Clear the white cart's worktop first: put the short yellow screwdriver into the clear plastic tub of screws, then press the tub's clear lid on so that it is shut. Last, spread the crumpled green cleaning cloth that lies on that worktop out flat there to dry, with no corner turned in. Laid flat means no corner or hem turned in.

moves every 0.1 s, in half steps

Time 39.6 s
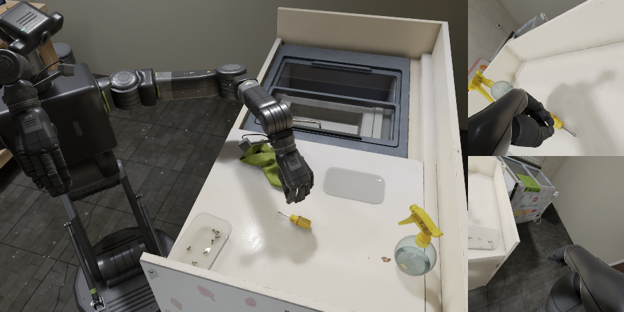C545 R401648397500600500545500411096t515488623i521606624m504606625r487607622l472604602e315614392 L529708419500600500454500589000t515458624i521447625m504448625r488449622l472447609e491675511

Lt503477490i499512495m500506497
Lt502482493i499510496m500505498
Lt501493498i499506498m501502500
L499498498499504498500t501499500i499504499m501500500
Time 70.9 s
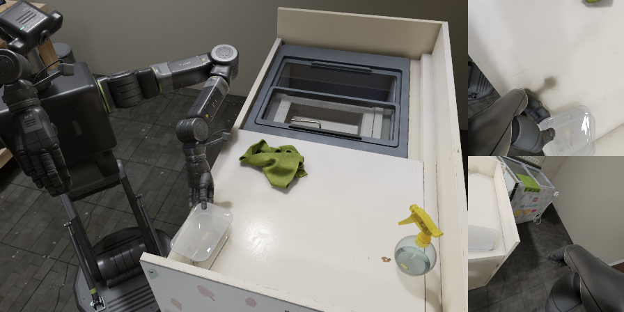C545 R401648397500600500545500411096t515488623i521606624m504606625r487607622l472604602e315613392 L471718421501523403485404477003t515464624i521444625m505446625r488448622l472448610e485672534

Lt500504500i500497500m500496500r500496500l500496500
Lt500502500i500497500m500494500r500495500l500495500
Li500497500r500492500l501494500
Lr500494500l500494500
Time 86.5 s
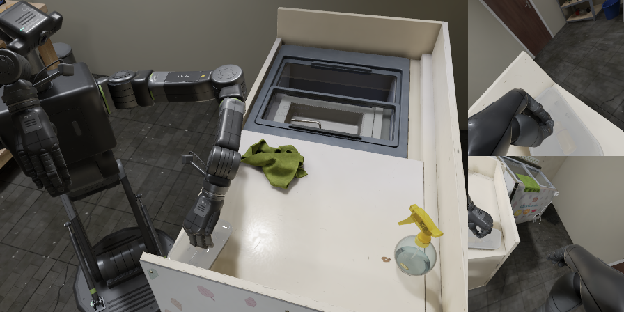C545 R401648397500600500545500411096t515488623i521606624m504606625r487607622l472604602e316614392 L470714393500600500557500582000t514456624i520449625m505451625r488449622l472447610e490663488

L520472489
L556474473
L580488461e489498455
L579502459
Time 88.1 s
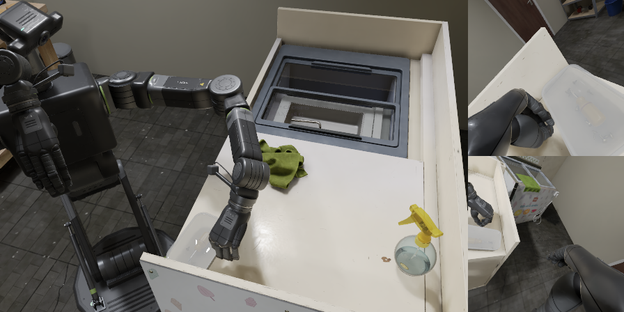C545 R401648397500600500545500411096t515488623i521606624m504606625r487607622l472604602e315613392 L486716385500600500557500582000t514458624i521448625m503450625r488449622l472447610e489665479

hold
L504484499
L509468495t500503500i500497500m500495500r500495500l500495500
L511446494t500513501i501487501m500487501r499486500l499489500
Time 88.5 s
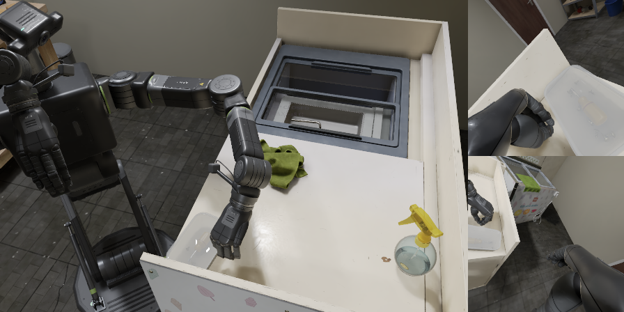C545 R401648397500600500545500411096t515488623i521606624m504606625r487607622l472604602e315613392 L487714385500600500557500582000t514458624i521447625m503449625r488448622l472446610e488665478

L510434499t500520501i501484501m500486500r500482501l500482500e494472494
L520436523501496496500t500517500i500485500m501486500r500489500e501468516
L535446549502492493500m501490500r500492499l501491500e508476544
L547464577503488491500r500496499e514484567
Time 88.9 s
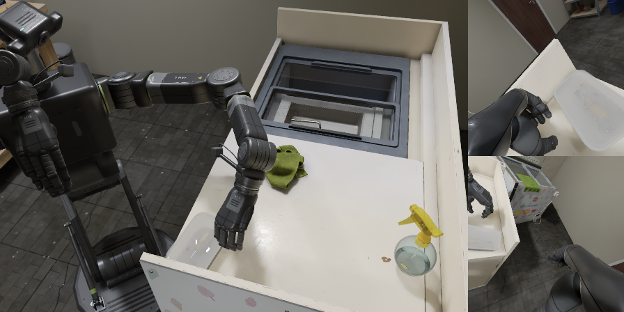C545 R401648397500600500545500411096t515488623i521606624m504606625r487607622l472604602e315613392 L492702389502600500555498583031t514477624i522430626m504432625r487432622l472428610e489659482

L553476590503488489500t501500500i499499500m500497500
L555486596503488489500
L555486596503486489500
L555486596504486488500
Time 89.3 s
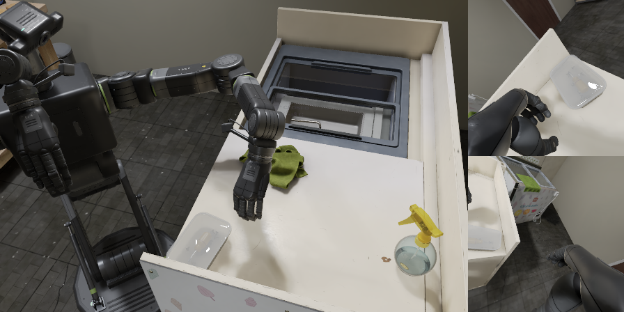C545 R401648397500600500545500411096t515488623i521606624m504606625r487607622l472604602e316614392 L504698408510599502547493588033t515477624i521429626m504429625r487429621l472427610e491659500

L552484594504486488500
L554484594504486488500
L555486596504486488500
L555488596503486489500
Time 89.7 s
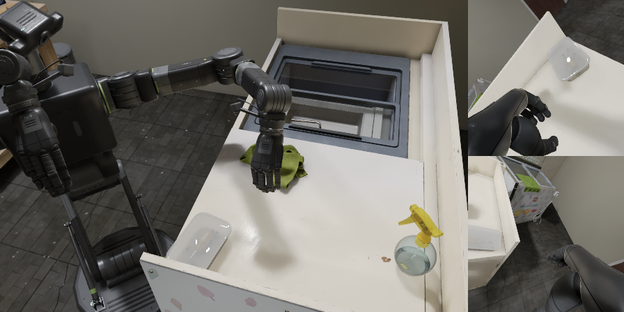C545 R401648397500600500545500411096t515488623i521606624m504606625r487607622l472604602e315614392 L516696428518598506537487592033t515477624i521429626m504429625r487429621l472427610e490662515

L555490596503486489500
L553498590503488489500
L548510583503492491500
L543520574
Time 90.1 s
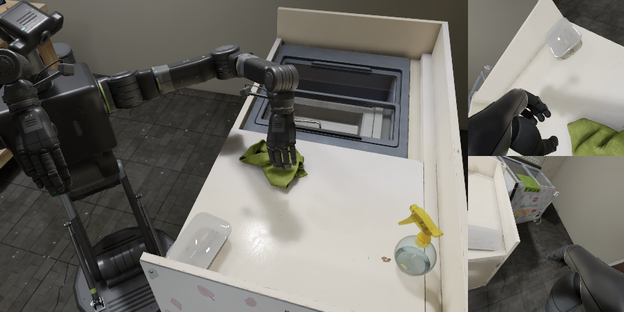C545 R401648397500600500545500411096t515488623i521606624m504606625r487607622l472604602e315614392 L527696447524597509528484595033t515477624i521429626m504429625r487429621l472427610e487667527

L542528568
L540534565
L537538561
L531536555
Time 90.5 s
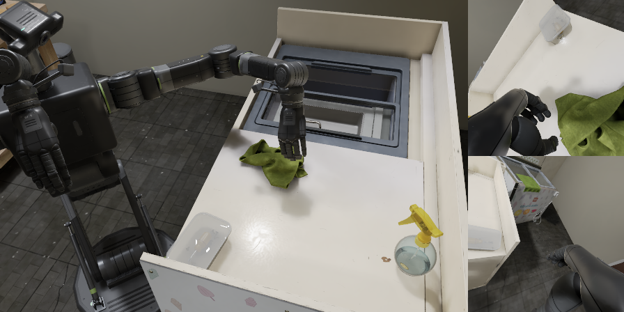C545 R401648397500600500545500411096t515488623i521606624m504606625r487607622l472604602e315614392 L536703461525596510527483595033t515477624i521429626m504429625r487429621l472427610e485670534

L525528544
L515514527
hold
L497498499
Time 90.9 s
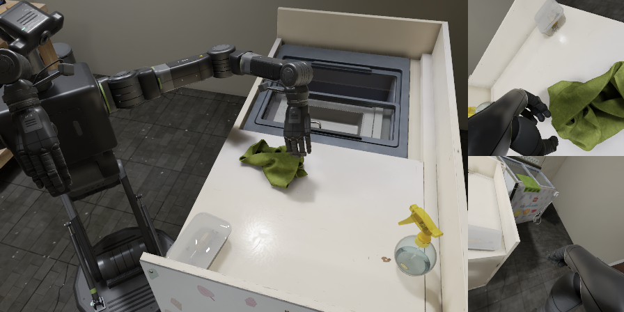C545 R401648397500600500545500411096t515488623i521606624m504606625r487607622l472604602e315614392 L540707468525596510528483595033t515477624i521429626m504429625r487429621l472427610e484671536

hold
hold
L497512499
L499526498
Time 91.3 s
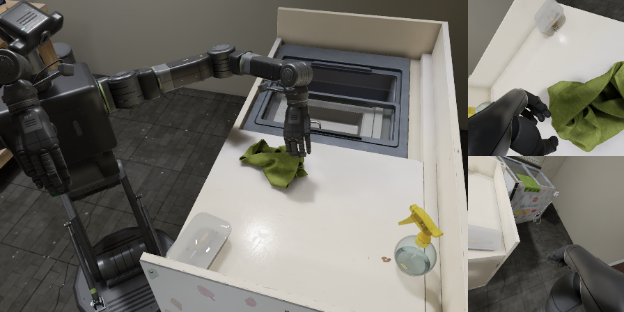C545 R401648397500600500545500411096t515488623i521606624m504606625r487607622l472604602e315614392 L540708467525596510527483595033t515477624i521429626m504429625r487429621l472427610e484672536

L500534500
L498534501
L497534499
L497530499
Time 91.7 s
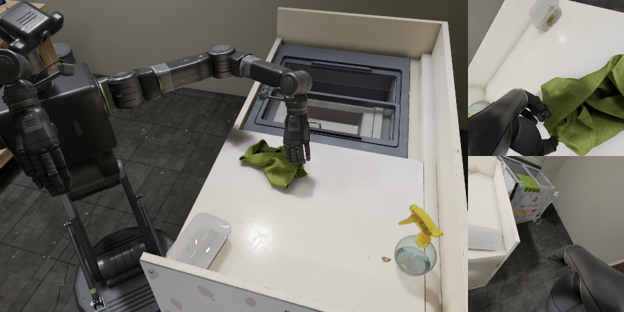C545 R401648397500600500545500411096t515488623i521606624m504606625r487607622l472604602e315614392 L540716467525596510527483595033t515477624i521429626m504429625r487429621l472427610e483672537

L497518499
hold
hold
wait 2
Lt500498500i500504500m500503500r500502500l500502499
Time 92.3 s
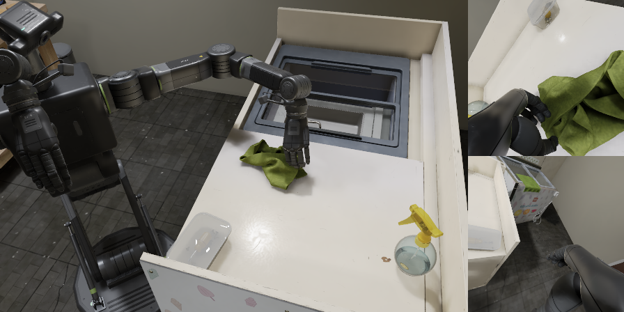C545 R401648397500600500545500411096t515488623i521606624m504606625r487607622l472604602e315614392 L540718467525596510527483595033t515477624i521429626m504429625r487429621l472427610e483672538

Lt500495500i500506500m500505500r500505500l500504499
Li500506500m500505500l500505500
Lt500496500i500507500m500505500r500505500l500505500
Lt500497500i500507500m500505500r500505500l500505500
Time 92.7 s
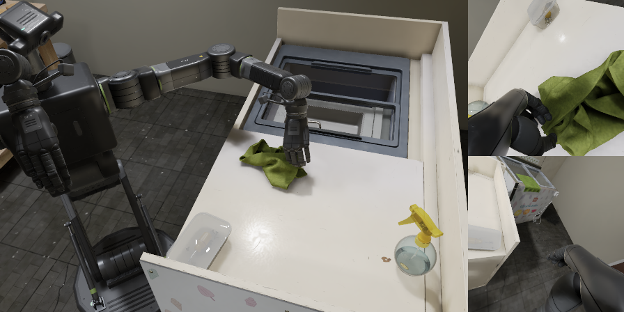C545 R401648397500600500545500411096t515488623i521606624m504606625r487607622l472604602e315614392 L540718467525596510527483595021t515472624i521437626m504435625r487435621l472433609e483672538

Lt500497501i500507500m500505500r500505500l500505500
Lt500496500i500507499m500505500r500505500l500505500
Lt500496500i500507499m500505500r500505500l500505500
Lt500494500i500506500m500505500r500505500l500505500
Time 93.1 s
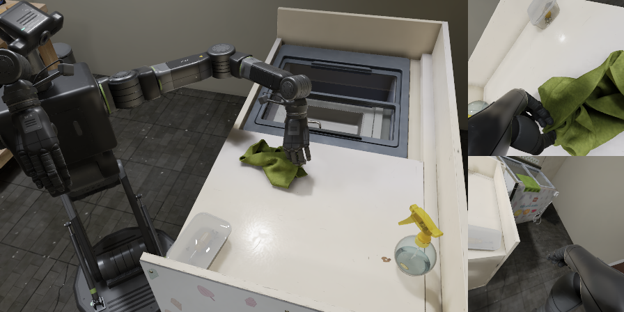C545 R401648397500600500545500411096t515488623i521606624m504606625r487607622l472604602e315614392 L540718467525596510527483595009t515468624i521446625m504442626r487441621l472440609e483672538

Li500505500m500505500r500505500l500505500
Lt500495500i500506499m500506500r500505500l500505500
Lt500494500i500506499m500506500r500505500l501505500
Lt499494500m500506500r500505500l501505500
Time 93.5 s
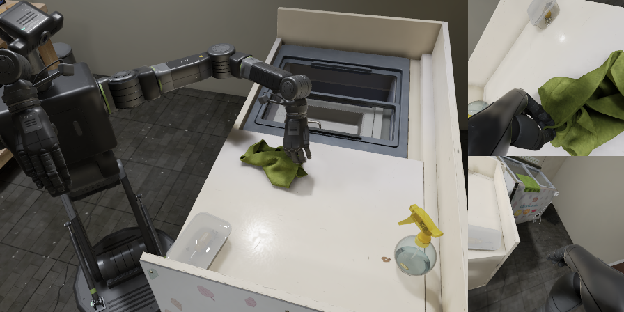C545 R401648397500600500545500411096t515488623i521606624m504606625r487607622l472604602e315614392 L540718467525596510527483595000t516464625i521449626m504449626r487447622l472446609e483672538

Lt499492499m500506499r500505500l500505500
Lt500491498i500505499m500502499r500505500l500504500
Lt501483494i499509497m500503498l500503500
Lt502475490i498514494m500505496
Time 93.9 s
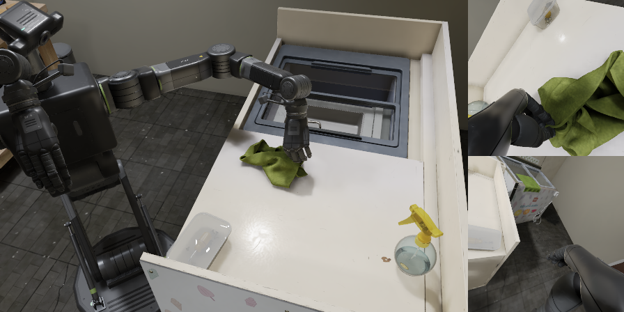C545 R401648397500600500545500411096t515488623i521606624m504606625r487607622l472604602e315614392 L540718467525596510527483595000t515462625i522449626m504451625r487453622l472451609e483672538

Lt502474489i498516493m500506496
Lm501506497
hold
hold
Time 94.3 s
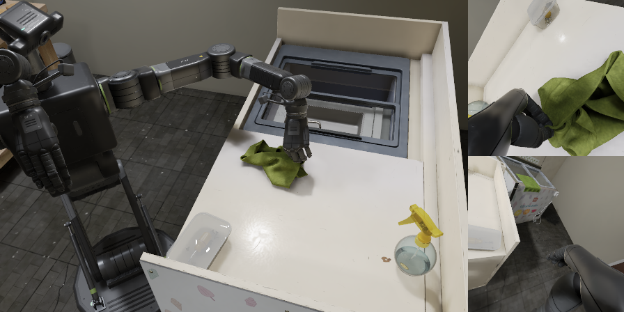C545 R401648397500600500545500411096t515488623i521606624m504606625r487607622l472604602e315614392 L540718467525596510528483595000t513461625i517449626m504451625r487453622l472451609e483672538

hold
L497490499
L497484499
L497476499
L497472499
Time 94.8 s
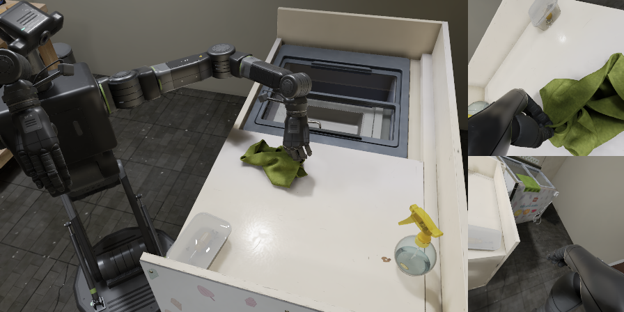C545 R401648397500600500545500411096t515488623i521606624m504606625r487607622l472604602e315614392 L540716467525596510528483595000t513461625i517449626m504451625r487453622l472451609e483672538

L497466499
L497462499
L500458500
L500462500
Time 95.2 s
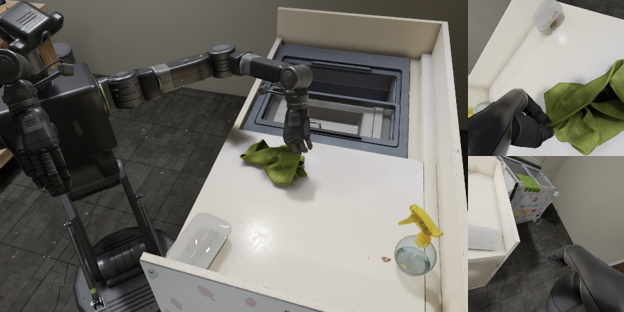C545 R401648397500600500545500411096t515488623i521606624m504606625r487607622l472604602e315614392 L540708467525596510528483595000t513461625i517449626m504451625r487453622l472451609e484671537

L497476499
hold
L497496499
hold
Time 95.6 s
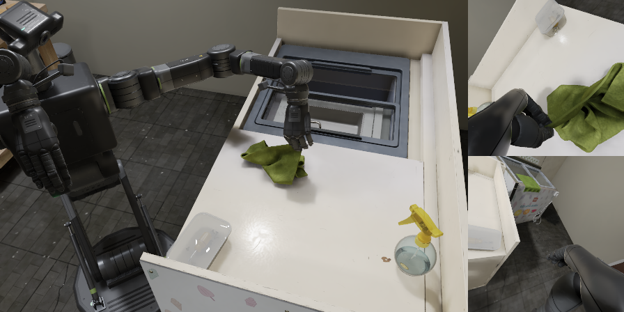C545 R401648397500600500545500411096t515488623i521606624m504606625r487607622l472604602e315614392 L540706467525596510528483595000t513461625i517449626m504451625r487453622l472451609e484671536

hold
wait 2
R510510505499492496500t500504501i500497501m500496500r500496500l500497502 L486496477501500504500
R523522513497482491500t500509501i500491501m500491500r500491500l500493504 L472494454500500506500
R532530519496476489500t500511501i500489501m500488500r500488500l500491504 L461494433499500511500
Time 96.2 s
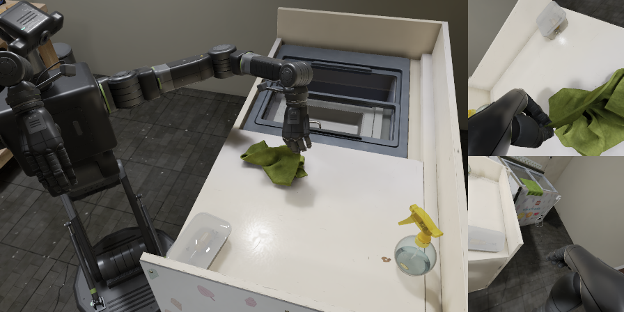C545 R403650399503600499551498414094t515492624i521601625m504602625r488602622l472601604e316615391 L537705463523597510528484595000t513461625i517449626m504451625r487453622l472451609e485670534

R534532520498474486500t500513500i500488500m500488500r500488500l501491504 L455492422498500513500
R537534522498474486500t500512500i500489500m500488500r500488500l501492503 L453492416498500513500
R539534521496474487500t500512500i500489500m500488500r500488500l500491502 L454492418498500513500
R537534524496474487500t500513500i500489500m500488500r500488500l500487501 L452492419498500513500
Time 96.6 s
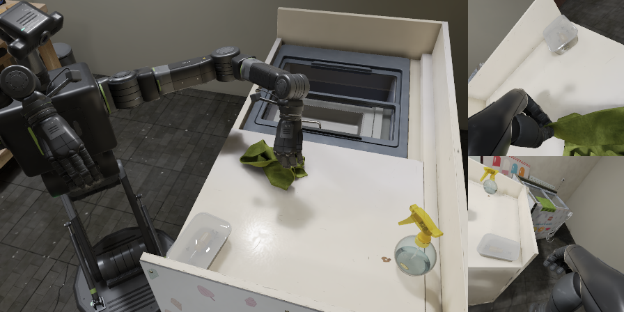C545 R412657403512599497565490425063t515508624i521586626m504586625r488586622l473589609e318619387 L528704447513599509529487595000t513461625i517448626m504451625r487453622l472451609e488668525

R537534524495472485500t500512500i500489500m500488500r500488500l500487500 L452492419499500515500e510482448
R537534524497472484500t500510500i500489500m500489500r500489500l500489500 L453492421500500513500
R535534522498474486500t500503500i500497500m500499500r500495500l500496500 L453492421498500513500
R535534524496474487500t501517496i500490498m500495499r500497500l500497500 L452494419498500513500
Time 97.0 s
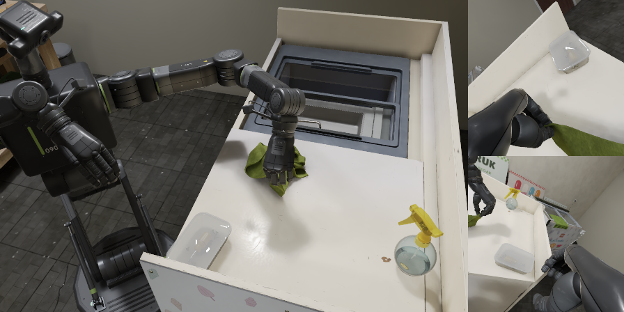C545 R420665408522598498577481439038t515520624i521573626m504574625r488573622l472575609e321625383 L518703430503600508530491595000t513461625i517448626m504451625r487453622l472451609e490665514

R537534524496474487500t500501500i500498500m500497500 L455494420498500513500
R537534524496472487500t500507499i500494499m500496499 L452492419498500513500
R537534522497472484500t501516496i500490498m500494499 L453492421498498513500e501490439
R535534522497474484500t500497501i500502500m500500501 L453492421498500513500e498484435
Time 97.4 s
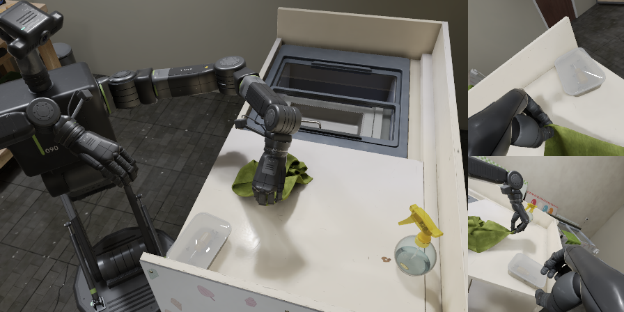C545 R429672413531595500585472456021t515532623i521565624m504569624r488572622l472573609e326632379 L509702413494599508531495595000t513461625i517448626m504451625r487453622l472451609e491663501

R535534524496474487500m500502501e525536487 L453490421498500513500e495490432
R538534525496474487500e526536489 L451492421498500513500e496496432
R537532524496474487500 L452494425498500513500
R530528520496478487500t500498500 L462494437499500511500
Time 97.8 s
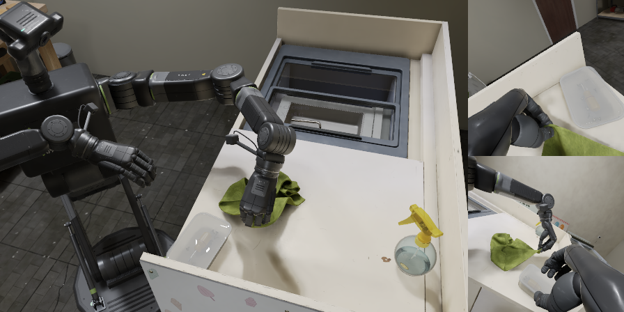C545 R438679418540592504589463473032t515524624i521571625m504571625r488572622l472573609e331640377 L499702396484598507531498595000t513461625i517448626m504451625r487453622l472451609e490662487

R522522516499482490500 L470492453498500507500
R512512511500488494500 L481494475
R502502506
R497498503499500498500
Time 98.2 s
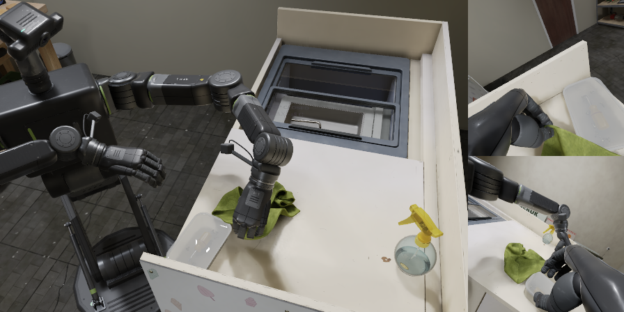C545 R441683420543590507589458482033t515523624i521571625m504571625r488572622l472573609e333645376 L496701390481598507531500595000t513461625i517448626m504451625r487453622l472451609e489662481

hold
hold
hold
L496498501501500502500
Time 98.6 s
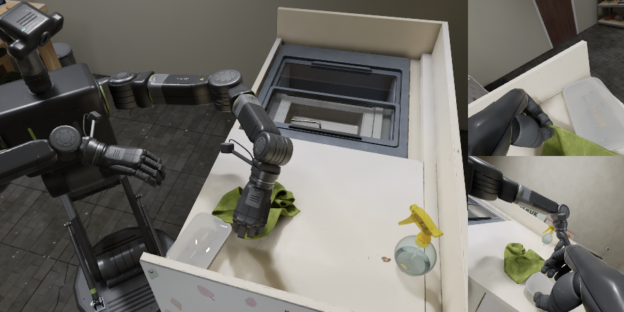C545 R441683420544590507589458482034t515523624i521571625m504571625r488572622l472573609e333645376 L496701390481598506531500595000t513461625i517448626m504451625r487453622l472451609e489662481

L495492504500498500500
L492474515497494499500
L489450529494488500500
L482430542492484501500
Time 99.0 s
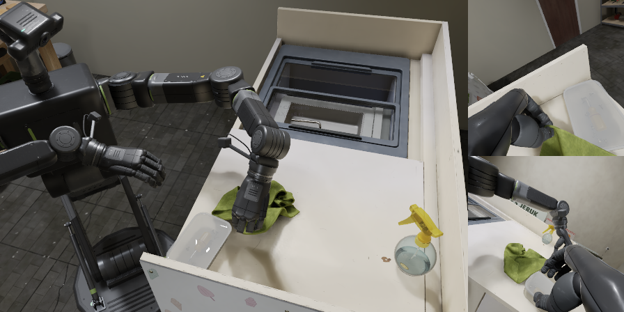C545 R441683420544590507589458481034t515523624i521571625m504571625r488572622l472573609e333645376 L495696392480598504527502596000t513461625i517448626m504451625r487453622l472451609e490661486

L480418549489480499500e507478573
L478414549489478499500e503478573
L478416549489478499500e500482570
L476418550492480501500
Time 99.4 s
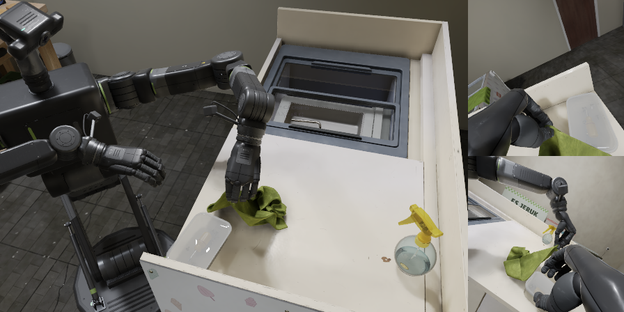C545 R441683420544590507589458481034t515523624i521571625m504571625r488572622l472573609e333645376 L491680402481598493512509599000t513461625i517449626m504451625r487453622l472451609e490657501

L477420552492480501500
L476424556492480501500
L477426558491482499500
L477432558493484498500
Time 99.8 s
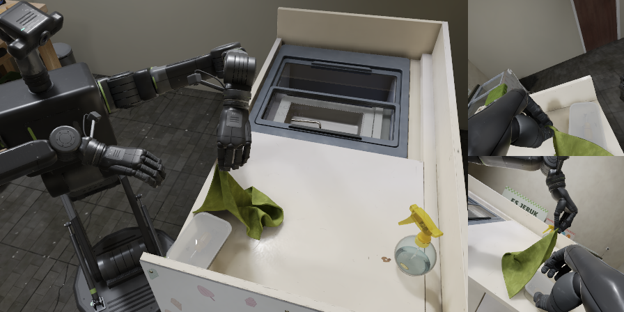C545 R441683420544590507589458481034t515523624i521571625m504571625r488572622l472573609e333645375 L487664413483597484498516599000t513461625i517449626m504451625r487453622l472451609e489656513

L476434556494482500500
L475434559494482500500
L475434559494484500500
L475436559494484500500
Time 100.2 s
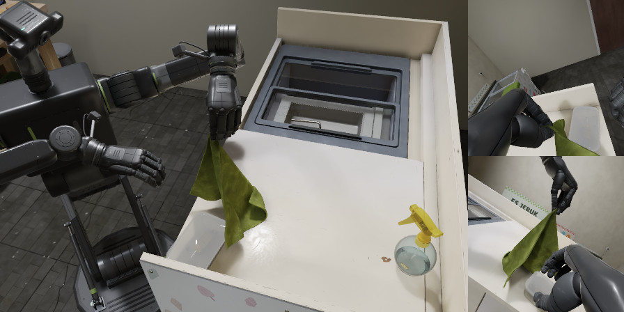C545 R441683420544590507589458481034t515523624i521571625m504571625r488572622l472573609e333645375 L483651424486596477486521597000t513461625i517449626m504451625r487453622l472451609e488657520

L477438558494484500500
L480448549494486500500
L483460537496490499500
L489476518497494499500
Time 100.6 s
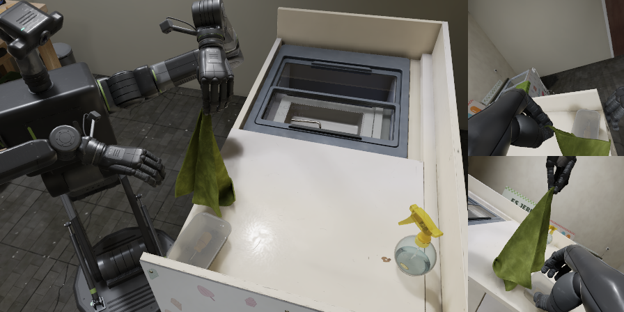C545 R441683420544590507589458481034t515523624i521571625m504571625r488572622l472573609e333645376 L479640435488595471476525594000t513461625i517449626m504451625r487453622l472451609e487657524

hold
L497498499
hold
hold
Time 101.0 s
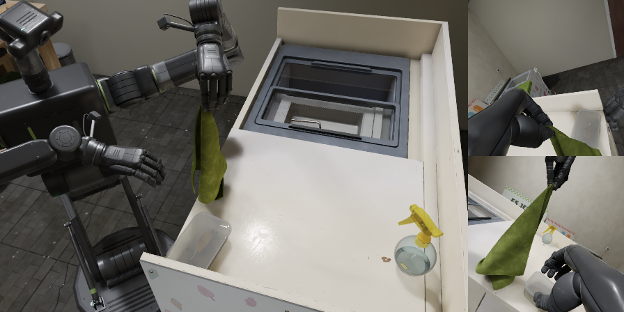C545 R441683420544590507589458481034t515523624i521571625m504571625r488572622l472573609e333645375 L479640435489595471476526593000t513461625i517449626m504451625r487453622l472451609e487657525

hold
hold
hold
hold
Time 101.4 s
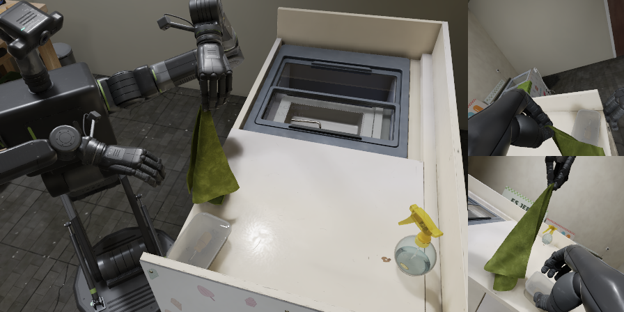C545 R441683420544590507589458481034t515523624i521571625m504571625r488572622l472573609e333645376 L479640435489595471476526594000t513461625i517449626m504451625r487453622l472451609e487657525

hold
hold
hold
hold
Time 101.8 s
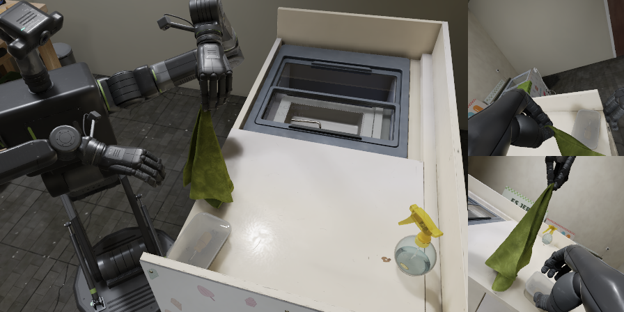C545 R441683420544590507589458481034t515523624i521571625m504571625r488572622l472573609e333645376 L479640435489595471476526594000t513461625i517449626m504451625r487453622l472451609e487657524

hold
hold
hold
hold
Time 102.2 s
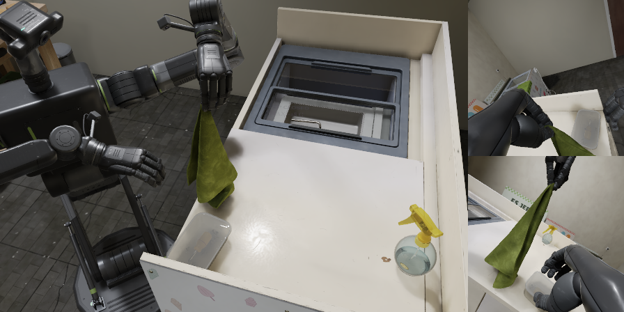C545 R441683420544590507589458481034t515523624i521571625m504571625r488572622l472573609e333645376 L479640435489595471476526594000t513461625i517449626m504451625r487453622l472451609e487657524

hold
hold
hold
hold
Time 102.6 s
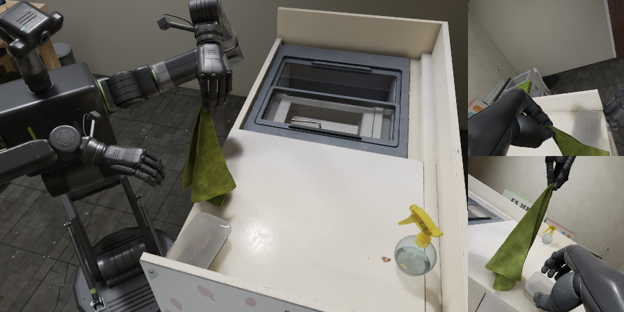C545 R441683420544590507589458481034t515523624i521571625m504571625r488572622l472573609e333645376 L479640435489595471476526594000t513461625i517449626m504451625r487453622l472451609e487657524

hold
hold
hold
hold
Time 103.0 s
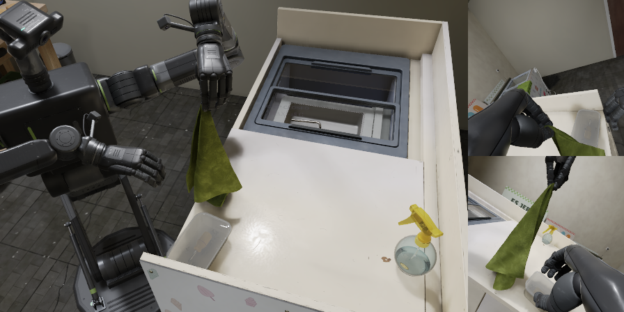C545 R441683420544590507589458481034t515523624i521571625m504571625r488572622l472573609e333645376 L479640435489595471476526594000t513461625i517449626m504451625r487453622l472451609e487657524

hold
hold
hold
hold
